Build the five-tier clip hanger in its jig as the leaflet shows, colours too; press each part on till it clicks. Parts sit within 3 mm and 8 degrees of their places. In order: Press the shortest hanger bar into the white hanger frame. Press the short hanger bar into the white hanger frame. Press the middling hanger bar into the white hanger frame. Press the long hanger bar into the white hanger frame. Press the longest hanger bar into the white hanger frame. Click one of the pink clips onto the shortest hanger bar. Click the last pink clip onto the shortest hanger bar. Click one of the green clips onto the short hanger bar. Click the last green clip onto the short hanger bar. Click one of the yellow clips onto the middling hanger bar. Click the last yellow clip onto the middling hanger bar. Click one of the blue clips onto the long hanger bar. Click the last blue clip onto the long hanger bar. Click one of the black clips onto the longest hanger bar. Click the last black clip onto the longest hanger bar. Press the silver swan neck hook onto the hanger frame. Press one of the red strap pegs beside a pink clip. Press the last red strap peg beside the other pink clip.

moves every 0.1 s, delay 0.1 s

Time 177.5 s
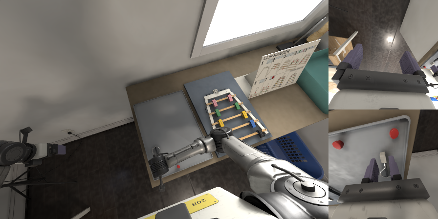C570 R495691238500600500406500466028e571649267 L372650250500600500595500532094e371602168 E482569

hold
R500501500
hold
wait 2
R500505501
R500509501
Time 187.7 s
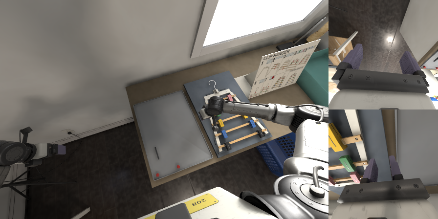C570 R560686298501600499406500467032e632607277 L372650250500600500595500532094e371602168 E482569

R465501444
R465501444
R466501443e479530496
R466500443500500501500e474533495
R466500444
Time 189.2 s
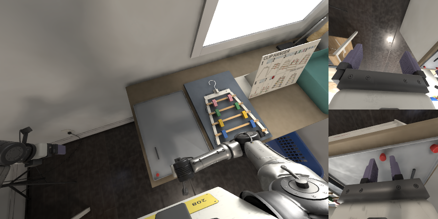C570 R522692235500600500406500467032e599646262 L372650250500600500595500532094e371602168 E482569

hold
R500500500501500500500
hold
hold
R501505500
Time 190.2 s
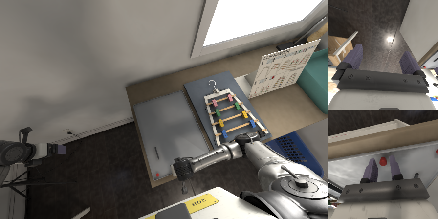C570 R522697235500600500406500467032e600646261 L372650250500600500595500532094e371602168 E482569

hold
hold
R500500500500500500484
hold
hold
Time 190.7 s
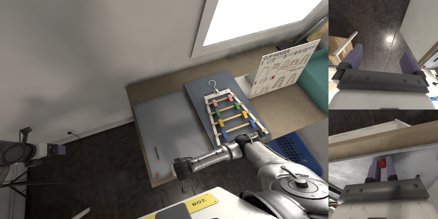C570 R522698235500600500406500467016e600646260 L372650250500600500595500532094e371602168 E482569

hold
R500492500
R500484500
R501476503e500496508
R504474508
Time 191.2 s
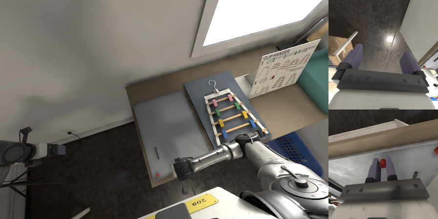C570 R522692235500600500406500467016e600645262 L372650250500600500595500532094e371602168 E482569

R509476518
R515482528
R522490541
R527496552
R529499557
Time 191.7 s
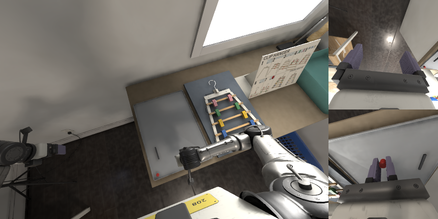C570 R531684252500600500406500467016e611635270 L372650250500600500595500532094e371602168 E482569

R530499557e533461518
R530500556
R530500557
R529500557
R529500557
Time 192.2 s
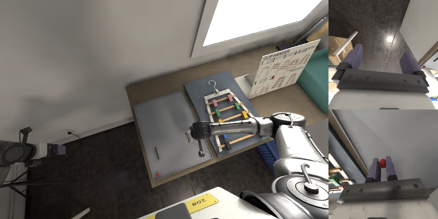C570 R546684282500600500406500467016e625616277 L372650250500600500595500532094e371602168 E482569

R529500557
R530500556
R530500556
R530500557
R529499557
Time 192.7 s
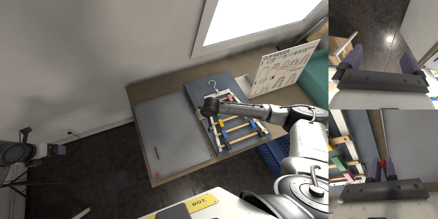C570 R562684311500600500406500467016e630606280 L372650250500600500595500532094e371602168 E482569

R529500557
R529501556e493493512
R528501555
R525502549
R521505539
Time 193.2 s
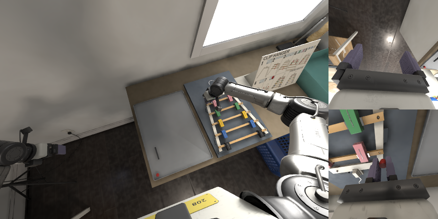C570 R576684340500600500406500467016e626604285 L372650250500600500595500532094e371602168 E482569

R514508526
R508509516
R503509507
R501508501
R500505499
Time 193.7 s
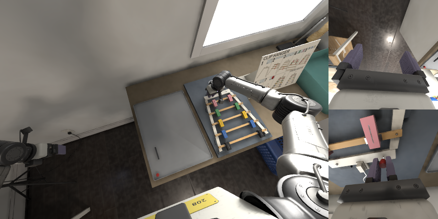C570 R580688348500600500406500467016e622606288 L372650250500600500595500532094e371602168 E482569

R499503499
hold
R500501500
hold
hold
hold
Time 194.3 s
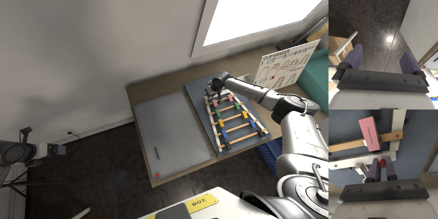C570 R580689348500600500406500467016e622607288 L372650250500600500595500532094e371602168 E482569

R500501500
hold
R500503500
R500505500
R500507500
R500507500
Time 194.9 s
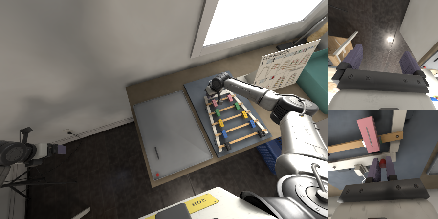C570 R580691348500600500406500467016e621608288 L372650250500600500595500532094e371602168 E482569

R500508500
R500510500
R500511500
R500511500
hold
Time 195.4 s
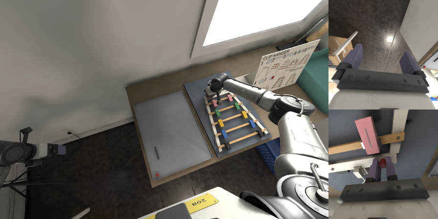C570 R580692348500600500406500467017e620609288 L372650250500600500595500532094e371602168 E482569

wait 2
R501504499
R501500499
R500498499
R500498500
hold
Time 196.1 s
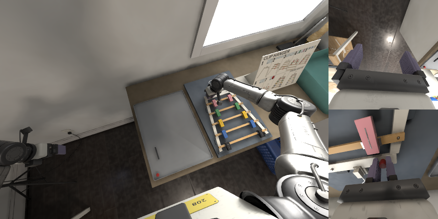C570 R580692348500600500406500467016e621608288 L372650250500600500595500532094e371602168 E482569

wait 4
R501500500500500500509
R501501500499500500510
hold
hold
hold
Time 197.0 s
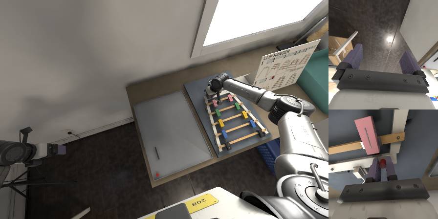C570 R580692348500600500406500467016e620609288 L372650250500600500595500532094e371602168 E482569

R500500500
hold
hold
hold
hold
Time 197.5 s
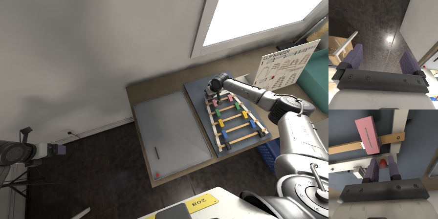C570 R580692348500600499406500467026e620609288 L372650250500600500595500532094e371602168 E482569

R500493500
R499486498
R495483493
R490486485500500500506
R480491472
R471496460
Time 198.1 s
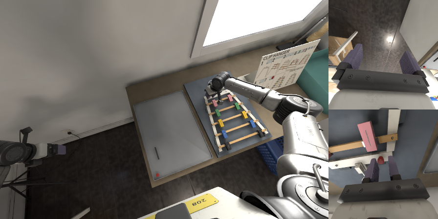C570 R577686344500600500406500467026e625606286 L372650250500600500595500532094e371602168 E482569

R465499452e506501494
R463500449e503503495
R463500448e499508496
R462501447e496512496
R462502447
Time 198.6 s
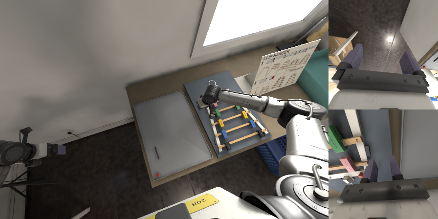C570 R559685318500600500406500467032e626609283 L372650250500600500595500532094e371603168 E482569

R462501447
R462501447
R462500447
R461500448
R462501447
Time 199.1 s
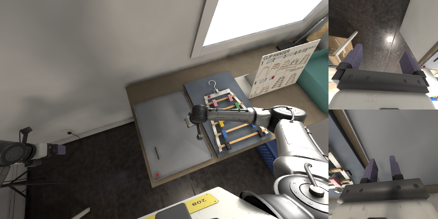C570 R540685291500600500406500467032e617620281 L372650250500600500595500532094e371602168 E482569

R462501447e468529496
R462500447e464530495
R462500448e461532491
R462501447e458533487
R462501447e455531484
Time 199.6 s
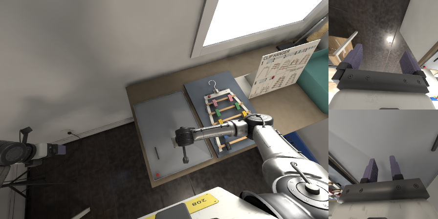C570 R520686263500600500406500467032e598637277 L372650250500600500595500532094e371602168 E482569

R462500448
R463500448
R463501448
R465503451
R469505457e461515476
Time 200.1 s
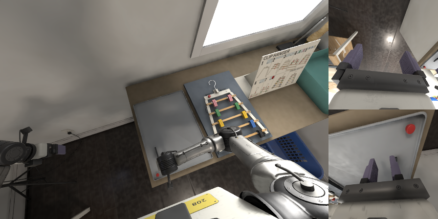C570 R499686233500600500406500467032e574651264 L372650250500600500595500532094e371602168 E482569

R478509469
R486511481
R494511491
R499509497
R500505501
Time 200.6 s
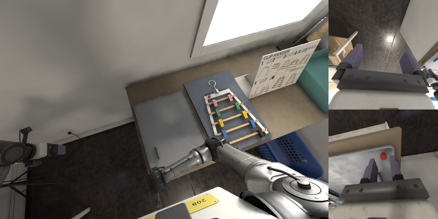C570 R492691223500600500406500467032e566654258 L372650250500600500595500532094e371602168 E482569

R500502501
R500501500
hold
hold
hold
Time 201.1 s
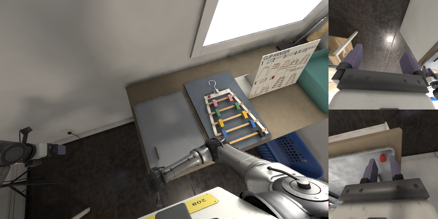C570 R492692224500600500406500467032e566654257 L372650250500600500595500532094e371602168 E482569

R500504501
R500508501
R500509501
R500508500500500500486
R500506500
R500504500
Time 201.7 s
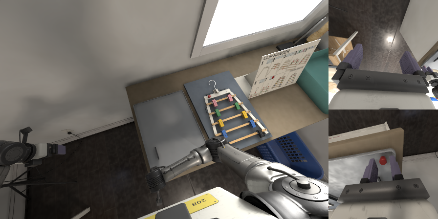C570 R492696224500600500406500467030e567654257 L372650250500600500595500532094e371602168 E482569

R500502500
hold
hold
R500500500500500500489
hold
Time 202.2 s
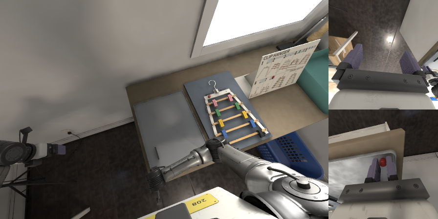C570 R492696224500600500406500467017e567654257 L372650250500600500595500532094e371602168 E482569

hold
hold
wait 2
R500492500
R501484500
R503476502e498497507
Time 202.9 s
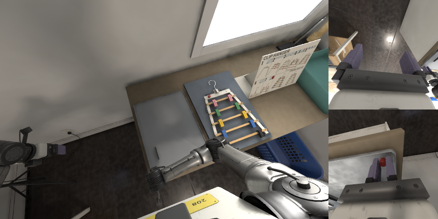C570 R492693224500600500406500467016e567654257 L372650250500600500595500532094e371602168 E482569

R506474507
R513476516
R521482524
R531489534
R538495543e546480527
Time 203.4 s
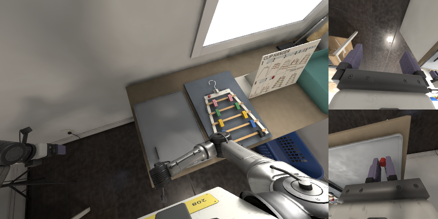C570 R501683233500600500406500467016e575650265 L372650250500600500595500532094e371602168 E482569

R543499548e552475528
R544500549e554471524
R543501547e553469519
R543500547
R543500548
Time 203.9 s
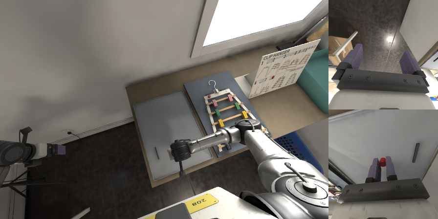C570 R525682261500600500406500467016e603635277 L372650250500600500595500532094e371602168 E482569

R543500548
R543500547
R543500548
R543500548e533463502
R543500548e529464501
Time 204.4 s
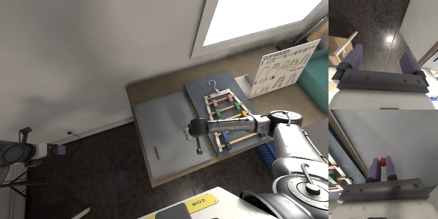C570 R545682284500600499406500467016e624616279 L372650250500600500595500532094e371602168 E482569

R543500548501500500500
R543500547
R542500547
R542500548
R543500548
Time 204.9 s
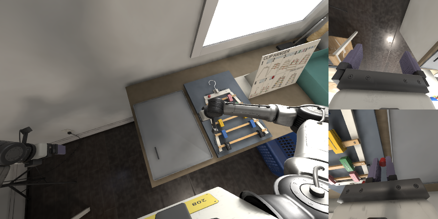C570 R567682309500600500406500467016e635602277 L372650250500600500595500532094e371602168 E482569

R543500548
R543500548
R543500548
R543499548
R543500547e493497510
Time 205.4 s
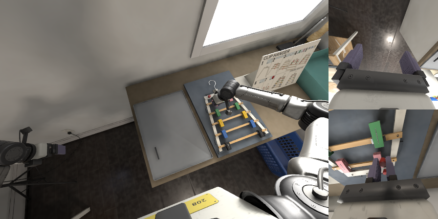C570 R590682334499600500406499467016e636598278 L372650250500600500595500532094e371602168 E482569

R542501547
R541501546
R537503541
R530505535
R520508523
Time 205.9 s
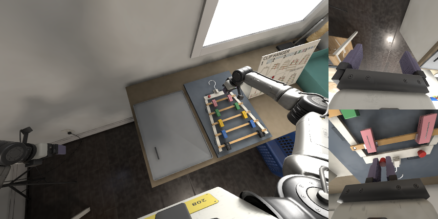C570 R610683356499600500406499467016e628601285 L372650250500600500595500532094e371602168 E482569

R511510513
R505510505
R501508502
R500505500
R499503500
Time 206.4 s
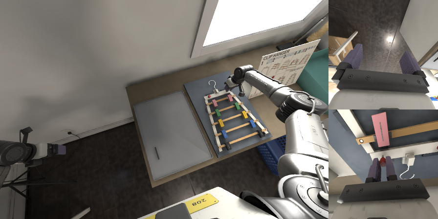C570 R613688360500600500406500467016e624604288 L372650250500600500595500532094e371602168 E482569

hold
R500501500
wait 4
R501501500
R501503500
R500505499
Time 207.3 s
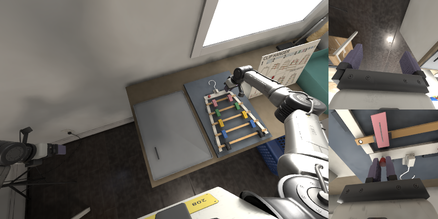C570 R613688360500600500406500467016e623604288 L372650250500600500595500532094e371602168 E482569

R500507499
R500508500
R500509500
R500510499
R500511499
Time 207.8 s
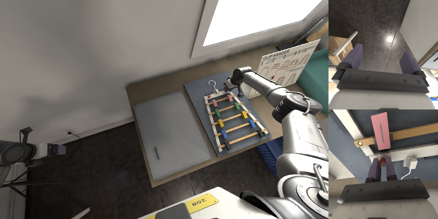C570 R613691360499600500406499467016e622606288 L372650250500600500595500532094e371602168 E482569

R500511499
R500511499
hold
hold
R500505499
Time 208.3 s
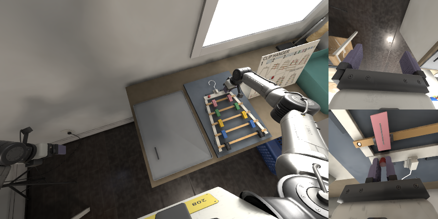C570 R613691360499600500406499467016e621606289 L372651250500600500595500532094e371603168 E482569

R500500499
R500498499
hold
hold
hold
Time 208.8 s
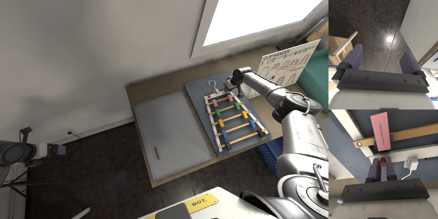C570 R613691360500600501406500467016e622606288 L372650250500600500595500532094e371602168 E482569

hold
R500499500
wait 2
R500500499
R500501499499500500510
hold
R500501499
hold
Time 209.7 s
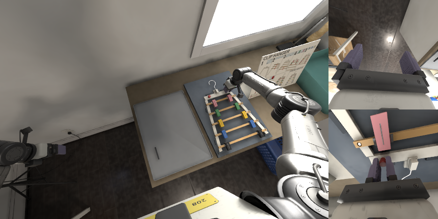C570 R613691360500600500406500467024e622606288 L372650250500600500595500532094e371602168 E482569

hold
hold
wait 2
R500493500
R500486501
R500478501
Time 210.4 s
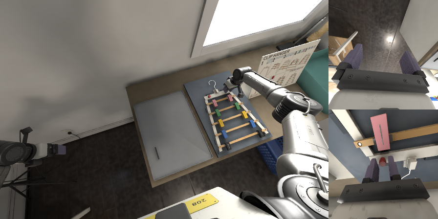C570 R613688360500600500406500467026e623604288 L372650250500600500595500532094e371602168 E482569

R500474500500500500540
R502465496500500500540
R504458491500500500540e526472488
R507453482500500500540
R509452475500500500540
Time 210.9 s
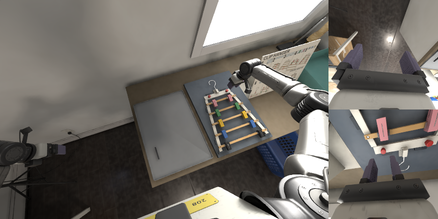C570 R615667354500600500406500467047e635593283 L372650250500600500595500532094e371603168 E482569

R509458474500500500540
R507468477499500500540
R504479484499500501533
R503486490
hold
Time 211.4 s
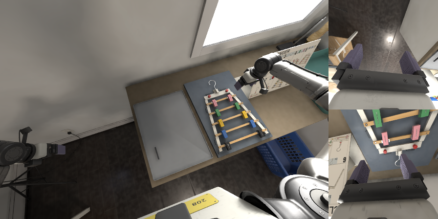C570 R618653346500600500406500467092e645581273 L372650250500600500595500532094e371602168 E482569

R501498499
R500500500
hold
hold
hold
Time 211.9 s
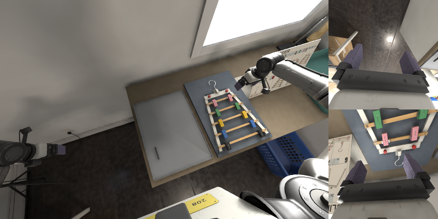C570 R618653346500600500406500467094e645581273 L372650250500600500595500532094e371602168 E482569

hold
hold
hold
hold
hold
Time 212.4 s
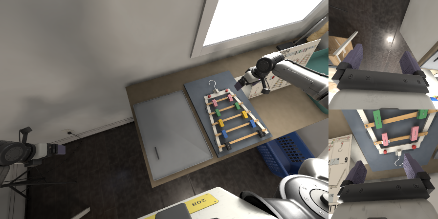C570 R618653346500600500406500467094e645581273 L372650250500600500595500532094e371602168 E482569

done
